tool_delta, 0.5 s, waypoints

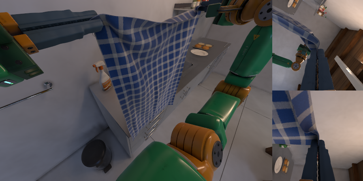R 249 17 454, -11 3 99, 1 -100 3, 2. L -73 27 187, 65 -3 76, -49 -78 39, 2. Head -42 45. Camera 1503, 0 71 71, 100 0 0

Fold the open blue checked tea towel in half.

R506501509499501500501 L508507501498502502501 E501500
